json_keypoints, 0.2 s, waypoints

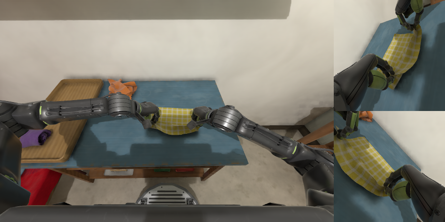R 418 -140 829, 4 1 -100, 97 22 4, 0, tips 16 41 123, 24 53 125, 7 52 124, -11 43 56, -22 42 51. L 422 69 840, 0 0 -100, -75 66 0, 0, tips 16 -42 123, 24 -55 125, 6 -55 124, -10 -43 56, -22 -42 51. Base. Head 0 51. Camera 98 0 1331, 62 0 -78, 0 -100 0
{"right": {"points": [413.2, -141.7, 949.2, 408.4, -142.6, 828.9, 427.8, -138.1, 829.7], "thumb": [16.3, 41.2, 122.7], "index": [24.3, 52.7, 124.7], "middle": [6.7, 52.1, 124.0], "ring": [-10.6, 42.7, 55.6], "little": [-22.0, 41.5, 51.0]}, "left": {"points": [422.5, 69.5, 959.6, 414.9, 75.8, 839.6, 430.0, 62.6, 839.6], "thumb": [16.4, -41.9, 122.6], "index": [23.5, -55.3, 124.6], "middle": [6.1, -55.3, 123.8], "ring": [-10.4, -42.6, 55.7], "little": [-21.7, -41.7, 51.0]}, "base": [0.0, 0.0, 0.000], "head": [0.002, 0.899]}

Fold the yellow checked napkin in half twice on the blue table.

{"right": {"points": [423.2, -142.9, 950.0, 418.3, -143.9, 829.7, 437.7, -139.3, 830.5], "thumb": [16.7, 53.4, 118.0], "index": [22.3, 46.3, 122.0], "middle": [6.1, 47.1, 121.4], "ring": [-10.8, 42.9, 55.2], "little": [-21.5, 41.5, 51.1]}, "left": {"points": [437.5, 68.6, 963.4, 430.0, 75.1, 843.4, 445.4, 61.6, 843.4], "thumb": [16.4, -50.5, 119.5], "index": [22.9, -51.0, 123.4], "middle": [5.7, -52.3, 122.5], "ring": [-10.7, -42.7, 55.5], "little": [-21.0, -40.8, 51.6]}, "base": [0.1, 0.0, 0.000], "head": [0.002, 0.897]}
